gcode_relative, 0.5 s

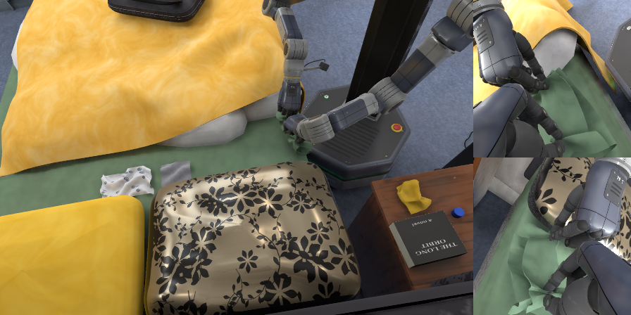R 344 -147 86, 7 -8 -99, 86 52 2, 0, tips 11 38 123, 17 51 124, 7 45 63, -10 43 56, -22 42 51. L 411 -78 85, 7 -7 -99, 60 80 -1, 0, tips 14 -31 123, 18 -45 124, 6 -45 63, -10 -43 56, -22 -42 51. Camera 955 196 1013, -33 -38 -86, -60 79 -12

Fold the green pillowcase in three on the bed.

T1 G91 G1 X-8.7 Y-9.2 Z-39.2 A0.0 B0.0 C0.0 S0.3
T2 G91 G1 X-8.8 Y-8.2 Z-38.1
